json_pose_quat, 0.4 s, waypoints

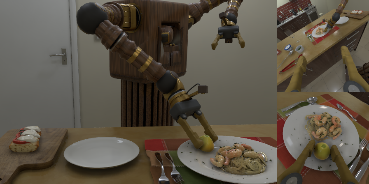R 547 -406 39, 73 -15 -67, -20 -98 0, 46. L 383 69 275, 37 -79 -49, -92 -37 -9, 100. Camera 909 -1105 339, -64 74 -21, 75 66 0
{"right": {"position": [0.547, -0.406, 0.039], "rotation": [0.040, 0.909, -0.090, 0.405], "gripper": 0.046}, "left": {"position": [0.383, 0.069, 0.275], "rotation": [0.251, 0.702, -0.501, 0.440], "gripper": 0.100}}

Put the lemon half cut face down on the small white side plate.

{"right": {"position": [0.536, -0.418, 0.075], "rotation": [0.048, 0.905, -0.103, 0.411], "gripper": 0.040}, "left": {"position": [0.383, 0.070, 0.275], "rotation": [0.250, 0.701, -0.502, 0.441]}}
